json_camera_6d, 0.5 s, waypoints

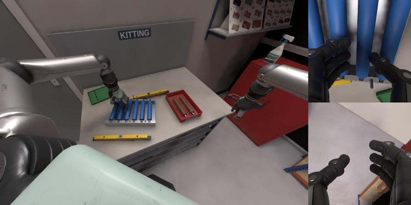R 526 74 656, 9 64 76, 56 -67 50, 32, tips 0 -26 145, 23 24 146, 0 24 146, -23 24 147. L -225 19 711, 7 68 73, -100 2 7, 29, tips 0 24 144, 23 -23 147, 0 -23 147, -23 -23 147. Base. Head 23 48. Camera 1480, 0 -67 -75
{"right": {"position": [0.526, 0.074, 0.656], "rotation": [-0.825, -0.378, 0.420, 0.557, -0.667, 0.495], "gripper": 0.032, "thumb": [0.000, -0.026, 0.145], "index": [0.023, 0.024, 0.146], "middle": [0.000, 0.024, 0.146], "ring": [-0.023, 0.024, 0.147]}, "left": {"position": [-0.225, 0.019, 0.711], "rotation": [-0.031, 0.737, -0.675, -0.997, 0.025, 0.073], "gripper": 0.029, "thumb": [0.000, 0.024, 0.144], "index": [0.023, -0.023, 0.147], "middle": [0.000, -0.023, 0.147], "ring": [-0.023, -0.023, 0.147]}, "base": [0.000, 0.000, 0.000], "head": [0.399, 0.837]}

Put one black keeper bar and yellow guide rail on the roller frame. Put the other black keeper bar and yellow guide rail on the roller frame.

{"right": {"position": [0.526, 0.074, 0.655], "rotation": [-0.825, -0.378, 0.419, 0.557, -0.667, 0.495], "gripper": 0.033, "thumb": [0.000, -0.026, 0.145], "index": [0.023, 0.025, 0.146], "middle": [0.000, 0.025, 0.146], "ring": [-0.023, 0.024, 0.147]}, "left": {"position": [-0.133, 0.044, 0.661], "rotation": [-0.594, 0.602, -0.533, -0.802, -0.392, 0.451], "gripper": 0.031, "thumb": [0.000, 0.024, 0.145], "index": [0.023, -0.024, 0.147], "middle": [0.000, -0.024, 0.147], "ring": [-0.023, -0.024, 0.147]}, "base": [0.000, 0.000, 0.000], "head": [0.398, 0.837]}
